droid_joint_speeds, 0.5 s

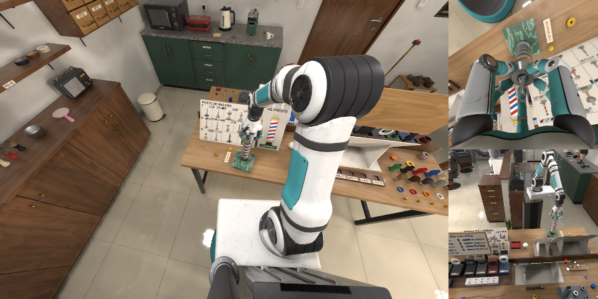R joints -8 22 114 0 45 8, 533 66 268, -1 0 -100, 100 0 -1, 42, tips 0 -30 144, 24 -9 142, 17 23 144, -19 21 143, -27 -8 143. Torso joints 804. Base. Camera 12 189 937, 54 2 -84, 3 -100 0

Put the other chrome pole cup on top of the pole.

[0.00, 0.02, 0.00, 0.00, -0.02, 0.00, 0.91, 0.000, 0.003, 0.001, 0.002, 0.004, 0.005, -0.002, -0.002, 0.002, 0.006, 0.004, 0.002, 0.001, -0.002, 0.004, 0.000, 0.000, 0.000, 0.000]
